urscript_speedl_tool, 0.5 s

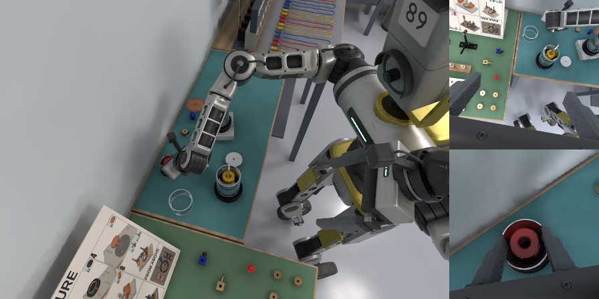R -195 826 482, -51 74 43, 64 0 77, 47. L 181 442 199, -56 80 21, 35 0 94, 110. Base. Camera 867, 0 84 54, 100 1 0

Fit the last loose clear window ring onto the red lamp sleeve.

speedl(in_tool([0.024, -0.004, -0.043, 0.00, -0.03, -0.02]), a=5) # right
rq_move(146) # right
speedl(in_tool([0.000, 0.000, 0.000, 0.00, 0.00, 0.00]), a=5) # left
rq_move(0) # left
set_base([0.000, 0.000, 0.000])
